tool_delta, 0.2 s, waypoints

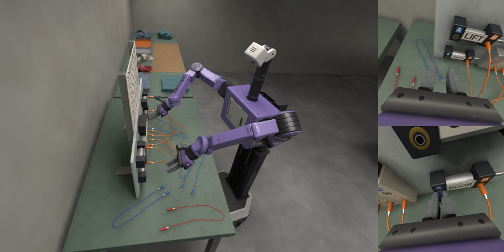R -196 854 1104, -74 66 -10, -13 0 99, 10. L -33 751 591, -74 67 -10, -14 0 99, 28. Base. Camera 954, 5 64 77, 100 -8 0

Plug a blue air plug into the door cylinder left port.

R499499489500499500518 L471498512512500489500 B500500500
